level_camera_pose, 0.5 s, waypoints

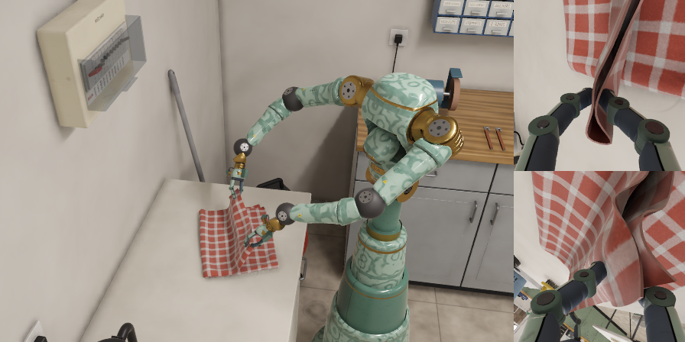R -86 1173 1494, -17 76 -63, 70 54 47, 0, tips 0 0 96, 0 9 99. L -34 1172 1246, -67 74 1, 74 67 6, 0, tips 0 4 99, 0 -7 99. Camera 2169, 0 58 81, 100 1 0
R478793623483576437570554547000t500500500i500500500 L491793561433574501574567506000t500500500i500500500

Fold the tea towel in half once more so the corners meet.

R493808627477573435563562547000t500519487i500466477 L506807565434575501575566506000t500476483i500533476
